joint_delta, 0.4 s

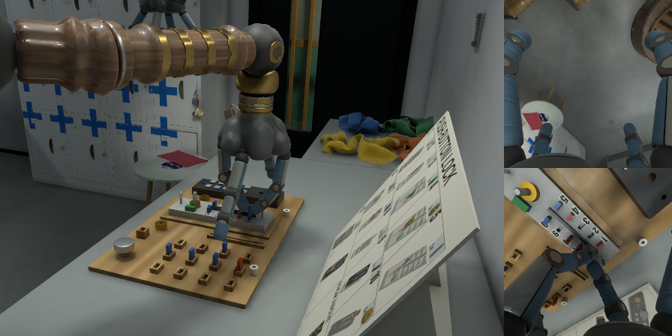R joints 19 77 -86 70 77 -89 67, 797 -39 62, -2 2 -100, 96 -27 -3, 2, tips 0 -11 179, 139 0 163, 0 11 179, -141 0 162. L joints -20 97 80 118 -101 -95 -10, 489 543 284, 0 0 -100, 0 -100 0, 195, tips 0 110 179, 110 0 179, 0 -110 179, -110 0 179. Torso joints 305. Camera 839 -767 402, -5 94 -34, 100 7 3

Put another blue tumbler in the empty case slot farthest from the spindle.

R499498499498498502499498t500501499i500500500m500498499r499500499
